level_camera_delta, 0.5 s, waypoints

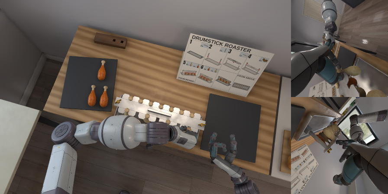R 355 987 96, 10 -25 96, -100 0 10, 36, tips 22 19 153, 22 97 155, 9 55 92. L 207 1034 131, 33 80 50, -83 -1 56, 8, tips 22 -38 153, 24 -77 154, 9 -56 78. Base. Camera 1216, 0 96 28, 100 0 0

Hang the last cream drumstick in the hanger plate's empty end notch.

R500500500500500500501t500500500i500500500m500500500 L503503514500500500501t500501500i500499500m500500500 B500500500
